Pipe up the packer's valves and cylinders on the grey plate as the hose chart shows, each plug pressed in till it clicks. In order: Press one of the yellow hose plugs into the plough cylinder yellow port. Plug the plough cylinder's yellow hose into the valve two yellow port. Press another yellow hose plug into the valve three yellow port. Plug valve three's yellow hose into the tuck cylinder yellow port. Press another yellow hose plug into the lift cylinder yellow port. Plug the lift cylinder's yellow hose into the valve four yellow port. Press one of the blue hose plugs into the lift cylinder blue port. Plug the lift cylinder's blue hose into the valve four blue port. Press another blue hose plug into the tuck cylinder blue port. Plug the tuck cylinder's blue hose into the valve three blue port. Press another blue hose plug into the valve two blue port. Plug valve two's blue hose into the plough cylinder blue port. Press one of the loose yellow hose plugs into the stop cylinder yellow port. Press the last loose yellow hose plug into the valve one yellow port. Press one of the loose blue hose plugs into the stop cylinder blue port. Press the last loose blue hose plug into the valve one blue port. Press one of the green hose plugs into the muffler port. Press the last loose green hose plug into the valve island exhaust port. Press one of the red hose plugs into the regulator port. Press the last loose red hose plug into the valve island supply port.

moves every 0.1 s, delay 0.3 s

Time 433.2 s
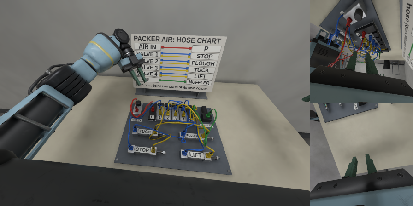C550 R638572313482598501508501600026e643534238 L484583355546569445576500565025e434551312 E505550

L488501496 B505489500
L488500495 B506488500
L488500496 B506487500
L486501496 B506486501
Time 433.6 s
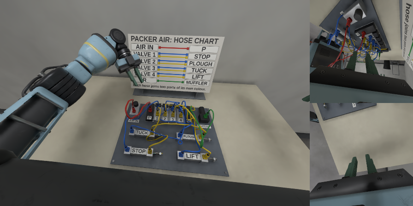C550 R638572313482598501508500600026e642534237 L480583354546569445576500565025e429553312 E505550

L486500495 B506486501
L485499495 B506486500
L485500495 B506486500
L486500495 B506486500
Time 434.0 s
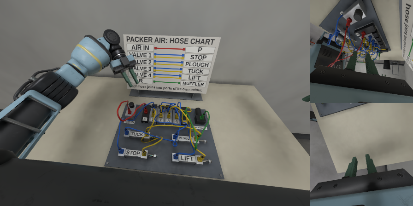C550 R638573313482598501508500600026e642534237 L474583352546569445576500565025e422555310 E505550

L487500495 B506487500
L488500496 B506487500
L488500497 B505488500
L490500497 B504490500
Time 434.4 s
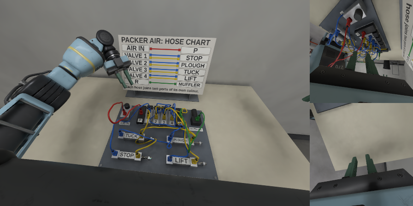C550 R638573313482598501508500600026e642535237 L468583349546569445576500565025e415557308 E505550

L491500496 B504492500
L492500497 B503493500
L494500499e494497498 B502494500
L497500499 B502496500
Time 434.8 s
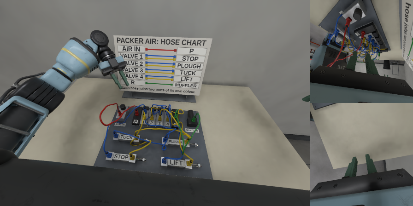C550 R638573313482598501508501600026e642534237 L463583348546569445576500565025e410558307 E505550

L498499499
hold
L499501500
hold
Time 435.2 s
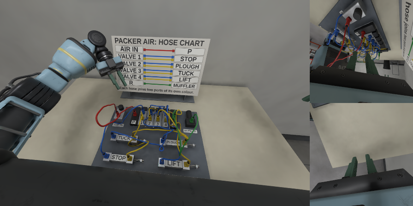C550 R638573313482598501508500600026e642535238 L461583347546569445576500565025e408558306 E505550

hold
hold
hold
L508501499501502501500e504496502
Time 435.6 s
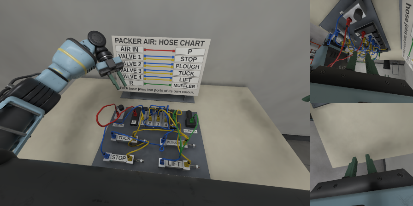C550 R638573313482598501508500600026e643535238 L461583347546569445576500565025e408558306 E505550

L518502499503505502500e510491505
L525503499506509504500e516485508
L528504499507511505500e521482509
L530504499509513505500e525482509
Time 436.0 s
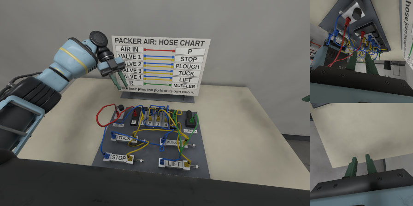C550 R638572313482598501508500600026e643535238 L464584347545570445578500563025e409558307 E505550

L530505500510514505500e528486507
L530507499511515505500e529491506
L530510499511515505500e528495504
L528513497510513504500e523499503
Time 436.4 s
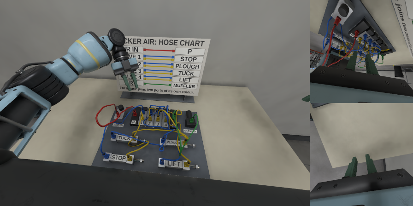C550 R638573313482598501508500600026e643535238 L476586347529579447588500548025e418551310 E505550

L525517495509511502500e517504502
L518519493506508501500e508506500
L510520492503504501500
L504517493
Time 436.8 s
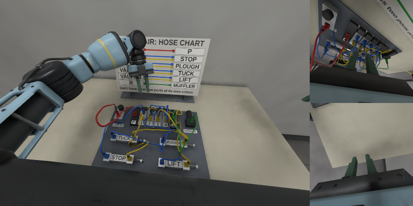C550 R638573313482598501508501600026e643535238 L490592345512589457596500526025e431549312 E505550

L502511495
L500506497
L500502499
hold
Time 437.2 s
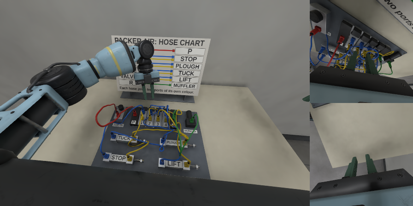C550 R638572313482598501508500600026e643534237 L493599342510591459597500523025e431552312 E505550

hold
L501506497
L501515494
L502526490499500499500
L503531487498500499500
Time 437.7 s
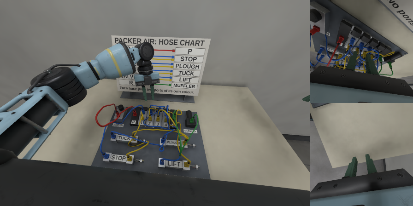C550 R638572313482598501508500600026e643534237 L493599342510590459597500523025e431552312 E505550

L503526488
L502515493
L501508496
L500506497
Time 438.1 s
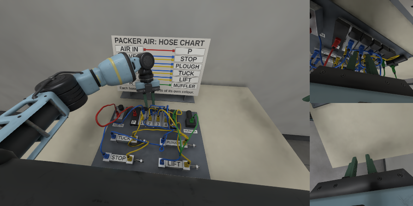C550 R638572313482598501508501600026e643534237 L494609338510590457597500523025e430558311 E505550

hold
hold
L500500500500500500475
hold
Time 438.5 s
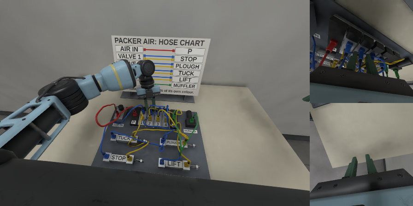C550 R638572313482598501508500600026e643534237 L494614335510590457597500523025e429562310 E505550

hold
hold
hold
hold
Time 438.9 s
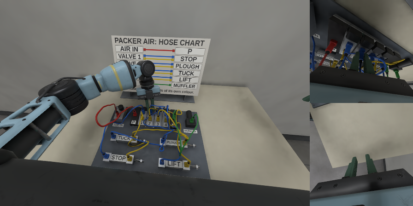C550 R638572313482598501508500600026e643534237 L494614335510590457597500523013e429562310 E505550

L500503500
L500506501
L500510500
L500513500e501502499
L500512500
L500511500
L500507500
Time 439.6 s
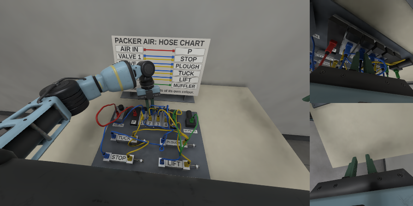C550 R638572313482598501508500600026e643534238 L494615336511589457597499523012e429562311 E505550

L500503500
L500501500
L500500501
hold
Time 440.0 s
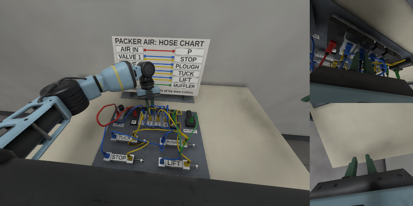C550 R638573314482598501508501600026e643535238 L494616336511589456597500523012e429562311 E505550

hold
hold
L500501501
L500502501500500500516
hold
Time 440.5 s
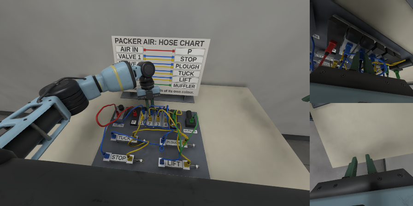C550 R638573313482598501508500600026e643535238 L494616335510590457597500523012e429562310 E505550

hold
hold
L500498500
L500492503
L499483508
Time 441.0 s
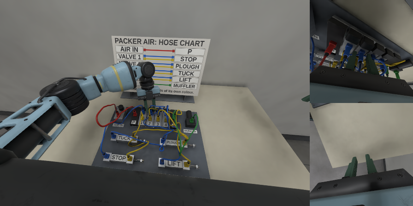C550 R638573313482598501508500600026e643535237 L494616336510590457597500523028e429562310 E505550

L497472513
L495463517
L490458519500498499500
L483458518499495499500e494476503
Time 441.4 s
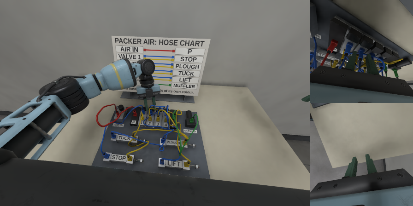C550 R638573313482598501508500600026e643535238 L494612337510590457597500523028e430560311 E505550

L469465512498491498500e475482500
L458474503497488497497e457492495
L452484497497485496507e446500489
L451490494496483496500e444504484
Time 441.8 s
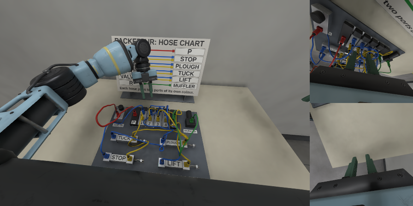C550 R638573313482598501508501600026e643534238 L489594345513589457596499526028e430550312 E505550

L453491494496482496500e447504481
L455491495496482496500e452503478
L457491495496483496500e456503475
L458491495496482495500e459501475
